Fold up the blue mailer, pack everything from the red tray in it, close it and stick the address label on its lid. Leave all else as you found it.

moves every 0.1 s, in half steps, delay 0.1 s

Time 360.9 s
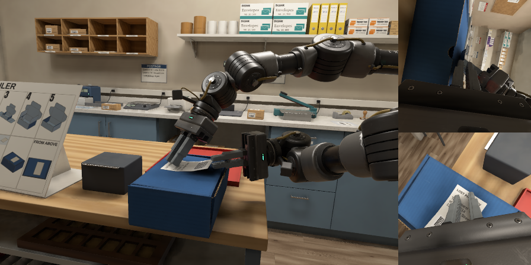C512 R486552406449580469448500586017e585485436 L510549401404512474487401504006e576523345

Le488490486
hold
Le488492489
L508502499
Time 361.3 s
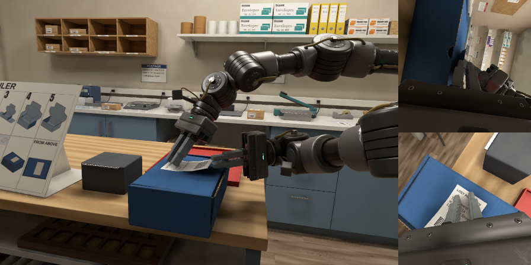C512 R486552406449580469448500586017e585485436 L510549401404512474487401504006e574520342

L520498497
L525500496
L521500495
L511500495
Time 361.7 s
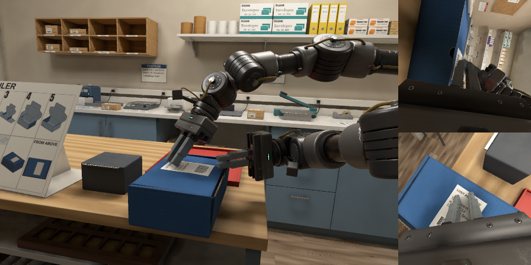C512 R486552406449580469448500586017e585485436 L514549400404512474487401504006e572520341

L504500498
hold
hold
L502492494500506497506
L505482486500514497514
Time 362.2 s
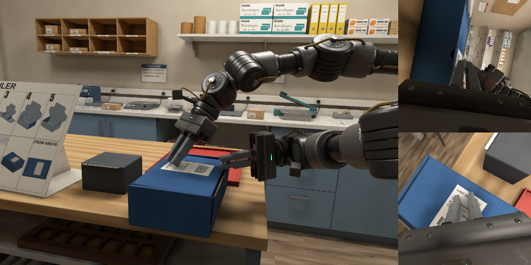C512 R486552406449580469448500586017e585485436 L515549400404512474487401504006e572520340

L508470472501524496500
L511464461502530494514
L512466447502532491500
L514470436502532491508
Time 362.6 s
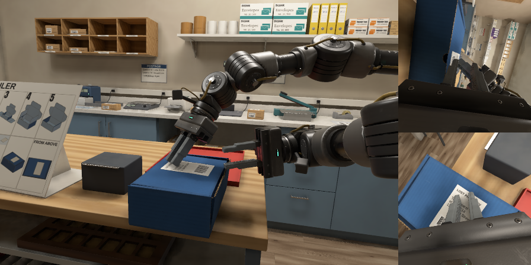C512 R486552406449580469448500586017e585485436 L517544395402515488484401505029e565515328

L518474429502534491500
L522474427502534491508
L520474425502534491500
L518472424502534491506
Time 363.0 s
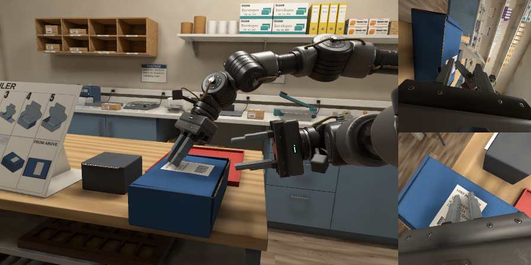C512 R486552406449580469448500586017e585485436 L520539383403521510480402508045e558509304

L514476426502534491500
L512480432502534491506
L511484444502530491500
L510486455502524494500
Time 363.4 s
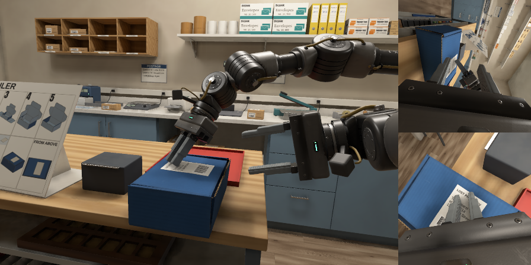C512 R486552406449580469448500586017e585485436 L524534369409526531476404512057e559505277

L507488460501520496500e555598419
L503484462501520496503e547566435
L502490457499518494500
L503492465501514496500
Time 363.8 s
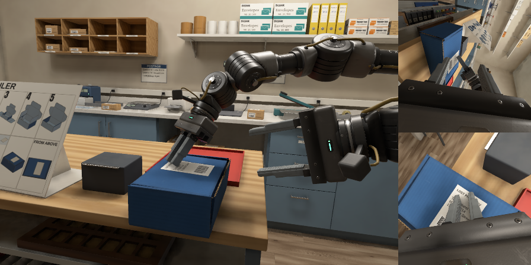C512 R486552406449580469448500586017e585485436 L526531361416529545475404515060e569521259

hold
hold
L499502502
hold
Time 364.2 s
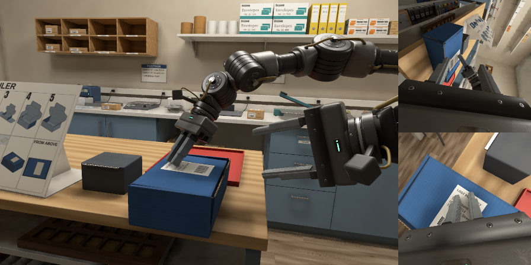C512 R486552406449580469448500586017e585485436 L526530356419531550474405516060e571520253

hold
R500496500
R500492500
R507484498
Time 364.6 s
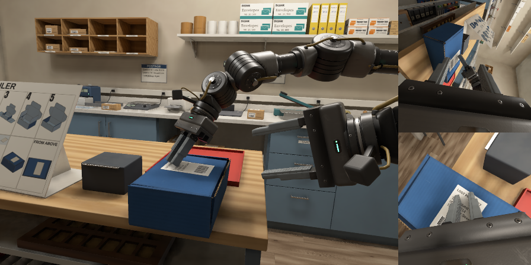C512 R486552406449580469448500586017e585485436 L526531356419531550474405516060e571520253

R515482496
R524486495
R528496493
R528500493
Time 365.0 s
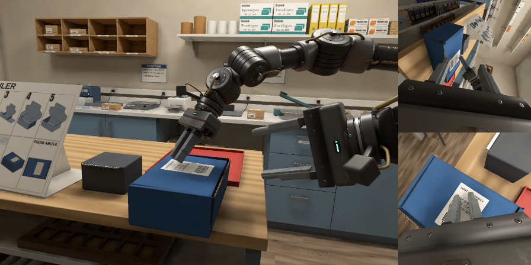C512 R489550405449580469448500586017e586481439 L526531356419531550474405516060e571520253

R528504493
R526510492
R522514494
R512516497
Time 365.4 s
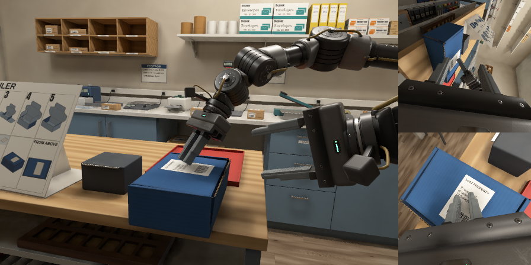C512 R494551404449580469448500586017e588478445 L526531356419531550474405516060e571520253

R504514501
R500510500
hold
hold
hold
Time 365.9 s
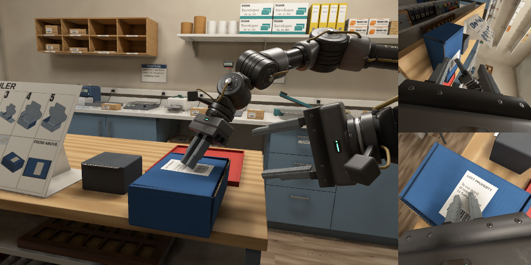C512 R495553404448580469448500586017e588479446 L526530356419531550474405516060e571520253

R500498500
R502492501
R507484500
R516480499
R524484495
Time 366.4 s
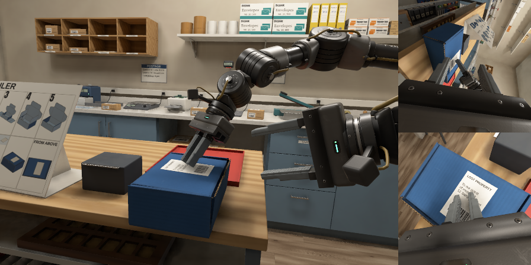C512 R496551404449580469448500586017e588478447 L526531356419531550474405516060e571520253

R528492493
R529500491
R528502493
R523510492
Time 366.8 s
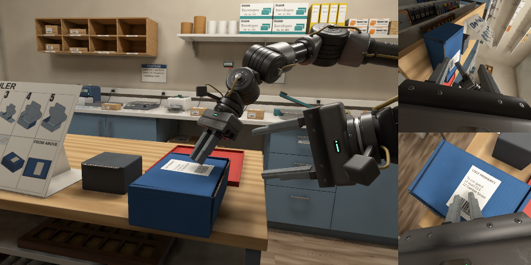C512 R501550402449580469448500586017e590475451 L526531356419531550474405516060e571520253

R519516494
R512520497e500504503
R506518499
hold
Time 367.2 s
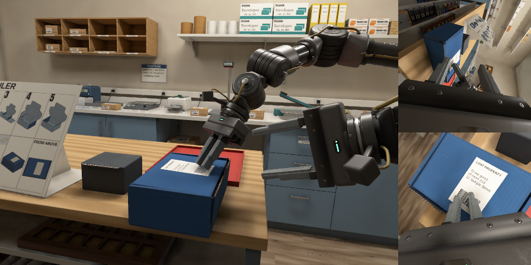C512 R504553401449580469448500586017e591475453 L526531356419531550474405516060e571520253

hold
R501498498502500507500
R501494498503500512500
R501498498503500512500
